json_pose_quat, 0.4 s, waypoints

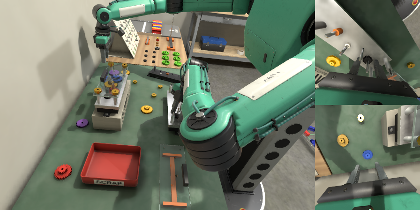R 767 -224 135, 1 0 -100, 0 100 0, 46. L 396 75 55, 17 12 -98, -57 82 0, 41. Base. Camera 519 657 552, -5 -79 -62, -99 -2 10
{"right": {"position": [0.767, -0.224, 0.135], "rotation": [0.003, -0.001, 1.000, 0.001], "gripper": 0.046}, "left": {"position": [0.396, 0.075, 0.055], "rotation": [0.099, -0.297, 0.949, 0.033], "gripper": 0.041}, "base": [0.000, 0.000, 0.000]}

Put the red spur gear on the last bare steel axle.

{"right": {"rotation": [0.003, -0.001, 1.000, 0.000]}, "left": {"position": [0.396, 0.075, 0.059], "gripper": 0.043}}
